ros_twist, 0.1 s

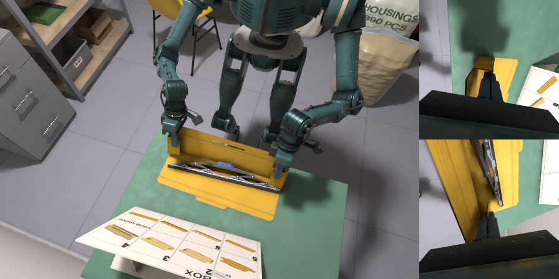R 542 -182 70, 37 0 -93, 93 7 37, 1. L 544 178 70, 37 0 -93, 93 -6 37, 1. Base. Camera 906 110 871, -45 -20 -87, -34 94 -4

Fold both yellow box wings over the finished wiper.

right_twist: {linear: {x: 0.000, y: -0.001, z: 0.000}, angular: {x: 0.11, y: 0.04, z: -0.13}}
right_gripper: {position: 0.000}
left_twist: {linear: {x: 0.006, y: -0.003, z: 0.001}, angular: {x: -0.08, y: 0.12, z: 0.18}}
left_gripper: {position: 0.000}
cmd_vel: {linear: {x: 0.000, y: 0.000}, angular: {z: 0.00}}
